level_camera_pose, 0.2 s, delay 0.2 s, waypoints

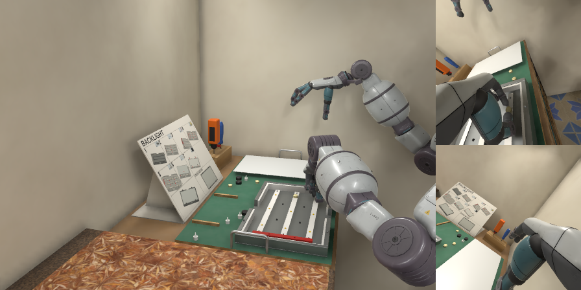R 380 325 1639, -37 93 9, -90 -38 20, 119, tips 21 -14 152, 30 130 154, 6 130 155. L 333 575 1283, 0 100 0, 8 0 -100, 8, tips 24 -38 133, 27 -78 135, 9 -55 79. Base. Camera 599, 0 28 96, 100 1 0
R595581660463593509410462520119t500500500i500500500m500500500 L583644571500600500508500400008t500500500i500500500m500500500 B500500500

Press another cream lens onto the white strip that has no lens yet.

L583643571500600500508500400009t500501500i500499500m500501511 B499500500
